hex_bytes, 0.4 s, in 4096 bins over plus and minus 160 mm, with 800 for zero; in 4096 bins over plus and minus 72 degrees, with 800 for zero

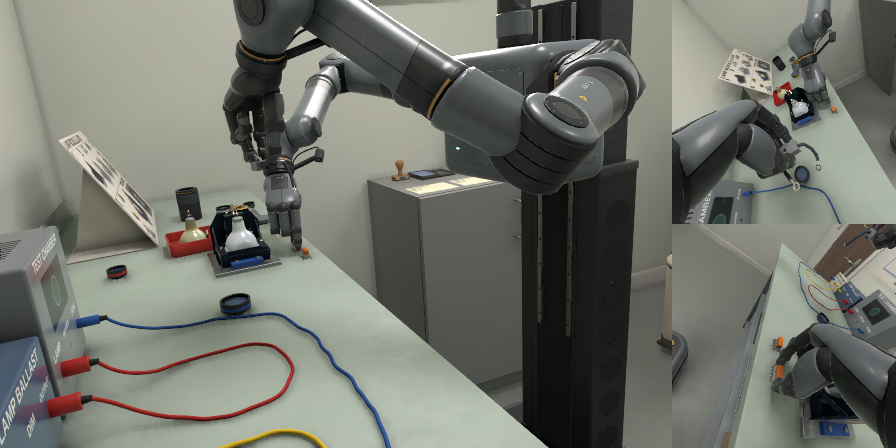R -117 299 1005, 1 100 0, 4 0 -100, 8, tips 17 30 124, 25 65 125, 6 44 75, -13 40 67. L -112 94 748, 0 100 0, 57 0 -82, 15, tips 17 -31 123, 25 -62 125, 6 -62 124, -14 -43 56. Base. Camera 322, -3 26 96, 99 10 0

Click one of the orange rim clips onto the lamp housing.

7FE8007FB800800800FFF8158EA7A27EC7187A28008017C28008017CC800800800800800800FEA800800800800800800800800800800800800800800800
